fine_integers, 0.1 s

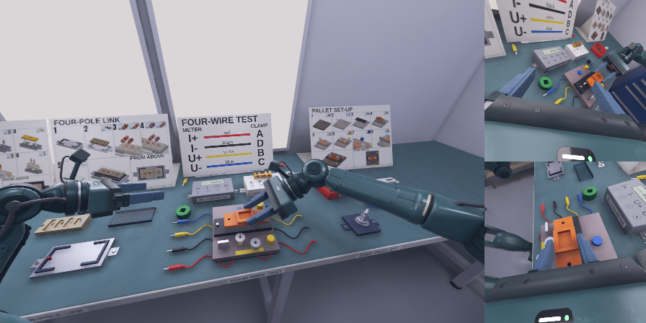R 456 51 85, -26 78 -57, 95 31 0, 44. L 415 312 165, 72 -56 -40, -48 -83 28, 110. Base. Camera 118 15 458, 85 14 -51, 17 -99 0
45564,5073,8465,-13280,-18386,-6966,4359,41502,31151,16470,22425,-3887,13097,11000,0,0,0

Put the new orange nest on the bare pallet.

46527,5946,7964,-13392,-18270,-6944,3373,41493,31144,16479,22419,-3892,13099,11000,-24,3,-1
